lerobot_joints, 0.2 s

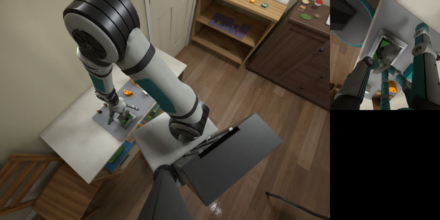R joints -34 31 129 2 22 37, 380 219 110, -3 0 -100, 100 -8 -3, 11, tips 0 -14 146, 100 -33 140, 7 11 146, -8 11 147, -91 -29 145. Torso joints 756. Camera -12 158 895, 30 -20 -93, -55 -83 0
{"j1.pos": -33.8, "j2.pos": 30.5, "j3.pos": 128.9, "j4.pos": 2.2, "j5.pos": 21.8, "j6.pos": 36.6, "grip.pos": 7, "thumb_x.pos": 0.0, "thumb_y.pos": -14.3, "thumb_z.pos": 146.4, "index_x.pos": 99.9, "index_y.pos": -32.7, "index_z.pos": 140.0, "middle_x.pos": 6.9, "middle_y.pos": 10.7, "middle_z.pos": 145.9, "ring_x.pos": -8.1, "ring_y.pos": 11.2, "ring_z.pos": 146.8, "little_x.pos": -90.6, "little_y.pos": -29.0, "little_z.pos": 144.9, "t1.pos": 755.5}

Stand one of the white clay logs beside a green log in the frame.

{"j1.pos": -36.8, "j2.pos": 31.6, "j3.pos": 126.8, "j4.pos": 3.1, "j5.pos": 22.9, "j6.pos": 61.7, "grip.pos": 0, "thumb_x.pos": 0.0, "thumb_y.pos": -4.8, "thumb_z.pos": 141.2, "index_x.pos": 98.9, "index_y.pos": -32.7, "index_z.pos": 140.0, "middle_x.pos": 6.0, "middle_y.pos": 4.7, "middle_z.pos": 142.9, "ring_x.pos": -5.6, "ring_y.pos": 2.5, "ring_z.pos": 142.6, "little_x.pos": -89.9, "little_y.pos": -28.7, "little_z.pos": 145.3, "t1.pos": 755.5}
